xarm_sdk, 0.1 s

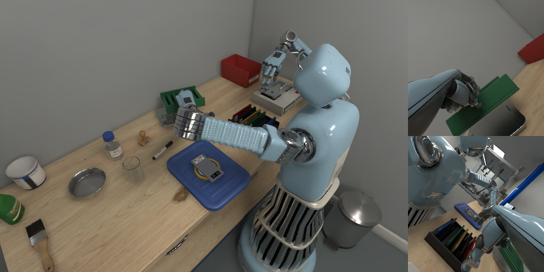R 401 -227 1115, -2 14 -99, -17 97 14, 108, tips 16 23 127, 26 156 127, 7 155 127, -9 63 71, -21 60 63. L 663 118 1035, 45 -22 -87, -78 38 -50, 4, tips 16 -78 126, 25 -99 128, 6 -98 128, -10 -64 58, -22 -62 51. Camera -133 725 1736, 54 -49 -69, -69 -72 -2
right.set_servo_cartesian([400.8, -227.2, 1115.2, 171.8, 0.3, -169.9])
right.set_gripper_position(850)
right.move_thumb(15.9, 22.8, 126.6)
right.move_index(25.6, 155.5, 127.4)
right.move_middle(7.2, 154.9, 127.4)
right.move_ring(-9.2, 63.0, 71.1)
right.move_little(-20.8, 60.5, 62.7)
left.set_servo_cartesian([662.8, 117.6, 1034.6, -150.1, 0.2, -116.0])
left.set_gripper_position(30)
left.move_thumb(15.7, -78.0, 126.1)
left.move_index(24.7, -98.7, 128.0)
left.move_middle(6.0, -97.9, 127.8)
left.move_ring(-10.1, -64.2, 58.0)
left.move_little(-21.9, -62.3, 50.9)

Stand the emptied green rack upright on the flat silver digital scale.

right.set_servo_cartesian([400.3, -227.2, 1115.4, 171.8, 0.4, -169.9])
right.move_thumb(16.1, 21.9, 126.5)
right.move_index(26.0, 154.9, 127.3)
right.move_middle(6.8, 154.5, 127.5)
right.move_ring(-9.3, 63.1, 70.7)
right.move_little(-20.3, 60.6, 62.8)
left.set_servo_cartesian([663.8, 115.6, 1025.6, -149.7, 0.2, -114.8])
left.set_gripper_position(0)
left.move_thumb(19.7, -94.0, 119.1)
left.move_index(22.9, -85.8, 122.5)
left.move_middle(5.7, -83.2, 119.9)
left.move_ring(-10.3, -64.2, 58.3)
left.move_little(-21.2, -62.2, 50.6)
